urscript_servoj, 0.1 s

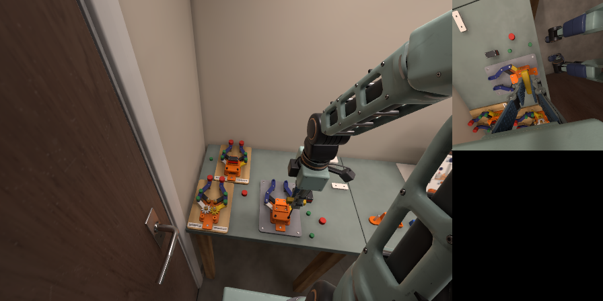R joints 24 14 23 134 -10 33 -83, 364 -13 962, 0 0 -100, -100 0 0, 14. Torso joints 400. Base. Camera -1 146 1536, 68 10 -73, 14 -99 0
servoj([0.4156, 0.2466, 0.4083, 2.3383, -0.1797, 0.5835, -1.4425])
rq_move(228)
set_torso([0.400])
set_base([0.000, 0.000, 0.0000])

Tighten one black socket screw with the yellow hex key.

servoj([0.4143, 0.2490, 0.4070, 2.3394, -0.1820, 0.5797, -1.4404])
rq_move(254)
